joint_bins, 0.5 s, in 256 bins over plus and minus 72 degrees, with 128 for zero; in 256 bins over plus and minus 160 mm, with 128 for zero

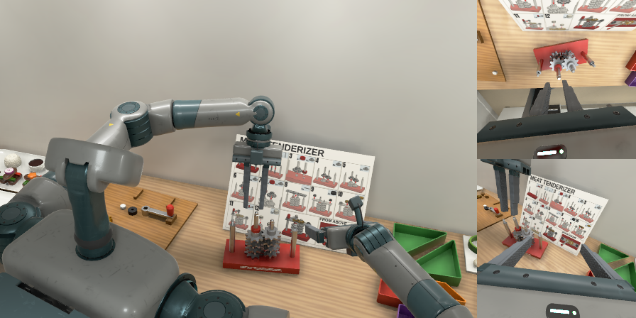R joints 96 77 -99 128 -111 32 -156, 608 -274 228, 65 53 -54, 63 -78 0, 128. L joints 95 9 -85 72 -68 98 -92, 602 -42 211, -31 -13 -94, 38 -92 0, 31. Torso joints 726. Base. Camera -460 -565 1169, 73 39 -57, 49 -87 2

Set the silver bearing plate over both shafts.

129 128 128 128 129 129 127 255 134 150 125 158 130 121 157 62 125 128 128 128
